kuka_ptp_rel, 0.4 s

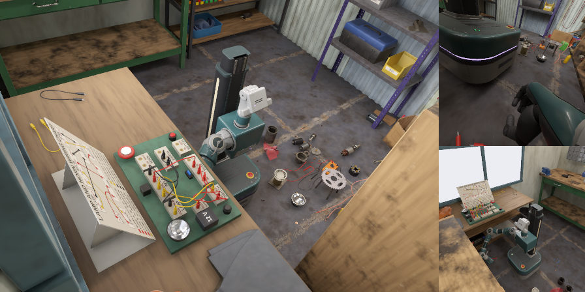R joints 61 55 -99 81 121 -72 -84, 361 -231 137, -40 -10 -91, -23 97 0, 9, tips 17 30 106, 18 64 108, 6 44 75, -10 40 66, -22 39 59. Torso joints 98. Base. Camera 867 -891 1791, -49 46 -74, 56 81 14

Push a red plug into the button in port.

PTP_REL {A1 -4.75, A2 -1.85, A3 -0.44, A4 -10.82, A5 -0.50, A6 -4.93, A7 -11.54}
GRIP(9.4)
